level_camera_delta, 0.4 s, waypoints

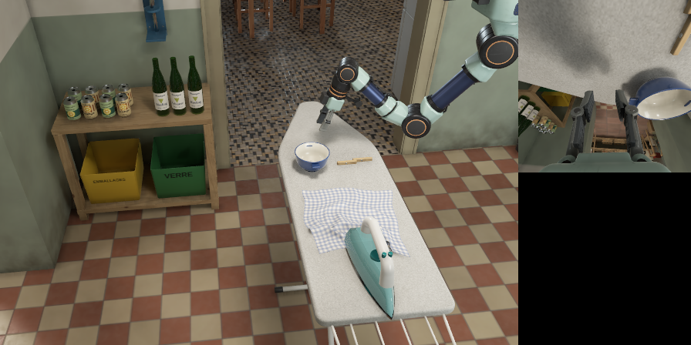R 217 1008 1578, -32 95 4, 11 7 -99, 36. Base. Camera 1985, -1 62 79, 100 2 0

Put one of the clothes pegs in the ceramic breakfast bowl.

R630522409492500513500 B500500500
